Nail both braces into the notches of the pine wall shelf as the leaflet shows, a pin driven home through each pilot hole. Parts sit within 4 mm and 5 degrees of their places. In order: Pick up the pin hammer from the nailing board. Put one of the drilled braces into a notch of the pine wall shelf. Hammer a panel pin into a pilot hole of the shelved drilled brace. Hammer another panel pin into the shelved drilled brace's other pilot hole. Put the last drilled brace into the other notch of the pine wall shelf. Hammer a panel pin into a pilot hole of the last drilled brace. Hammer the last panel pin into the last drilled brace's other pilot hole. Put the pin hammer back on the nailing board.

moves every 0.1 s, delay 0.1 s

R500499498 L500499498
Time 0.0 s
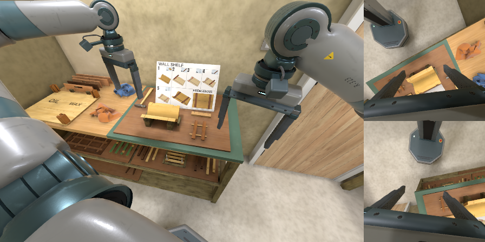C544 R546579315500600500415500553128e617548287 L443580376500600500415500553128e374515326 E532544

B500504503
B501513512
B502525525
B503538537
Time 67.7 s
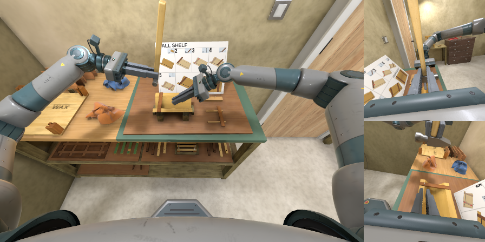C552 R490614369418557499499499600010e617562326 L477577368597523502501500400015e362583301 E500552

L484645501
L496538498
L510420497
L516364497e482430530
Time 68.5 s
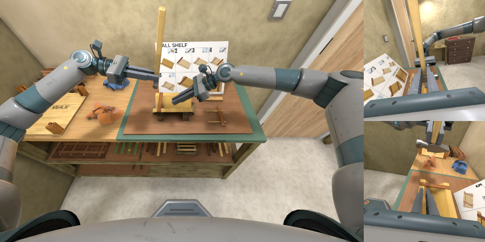C552 R490614369418557499499499600010e617562325 L478577369597523502502500400015e362582301 E500552

L482671498e523580470
L489588497
L501464497
L510389496
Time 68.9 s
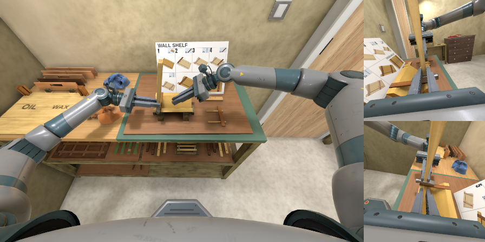C552 R490614369418557500499499600010e618562326 L474617369599513501501501400015e369605292 E500552

L514335500e483417536
L510385497e493444526
L502492496e501498502
L494602497e511553481
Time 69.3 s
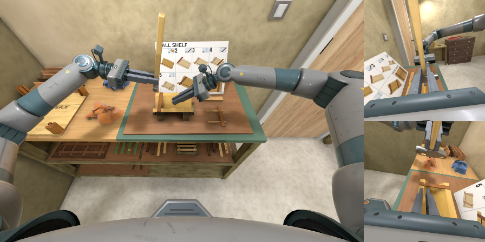C552 R490614368418557499499499600010e618562325 L477578368597522502502500400015e362582300 E500552

L490668501e524582473
L494634501
L504520501
L510428501
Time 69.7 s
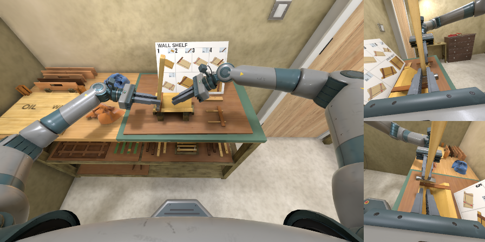C552 R490614369418557499499499600010e618562325 L475617369598518501501499400015e368603293 E500552

L507446499
L500499497
L494545496
L493543498
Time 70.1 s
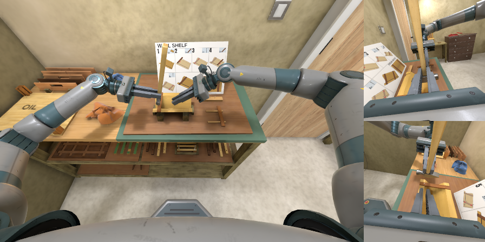C552 R490614369418557499499499600010e617563325 L476605369597522501501500400015e365596296 E500552

L495526499
L498514498
L500506498
hold
